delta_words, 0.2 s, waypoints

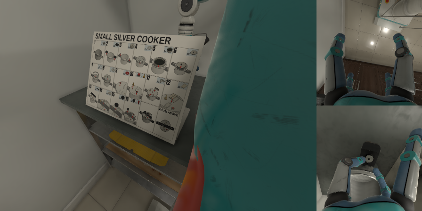R 110 162 525, 0 100 0, -83 0 -56, 28, tips 0 -21 123, 96 0 109, 0 21 123, -96 0 109. L -342 125 -232, 0 100 0, 87 0 50, 126, tips 0 73 123, 73 0 123, 0 -73 123, -73 0 123. Base. Head -60 38. Camera 291, 0 62 79, 100 0 0

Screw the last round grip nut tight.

R up 6 cw 6 close 1t500500500i500500500m500500500r501500501 L right 0 B500500500 E501500
